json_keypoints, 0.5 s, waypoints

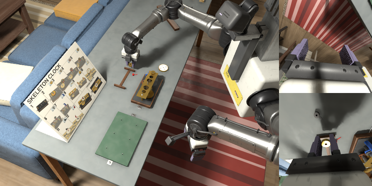R 539 -360 851, 0 0 -100, -88 47 -1, 25. L 377 310 1085, 0 0 -100, 0 -100 0, 94. Base. Camera 629 693 1946, -8 -60 -80, -99 13 0
{"right": {"points": [538.0, -360.0, 970.7, 558.4, -371.2, 850.8, 518.6, -349.8, 850.6]}, "left": {"points": [377.1, 310.4, 1205.5, 377.2, 253.4, 1085.5, 377.1, 367.4, 1085.5]}, "base": [0.0, 0.0, 0.000]}

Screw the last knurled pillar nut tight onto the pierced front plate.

{"right": {"points": [514.3, -163.6, 1022.7, 533.4, -163.7, 902.7, 496.1, -164.8, 902.6]}, "left": {"points": [377.2, 310.7, 1205.6, 377.3, 253.7, 1085.6, 377.3, 367.7, 1085.6]}}
